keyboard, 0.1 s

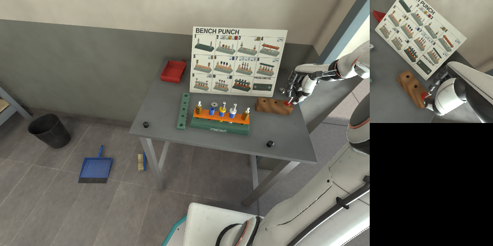R 462 506 554, 0 100 0, -12 0 99, 12, tips 21 43 177, 22 90 179, 9 62 105, -14 57 93, -30 55 85. Base. Camera 597, 0 78 63, 100 0 0

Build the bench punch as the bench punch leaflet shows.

> x5 thumb 0 5 0 index 0 -7 0
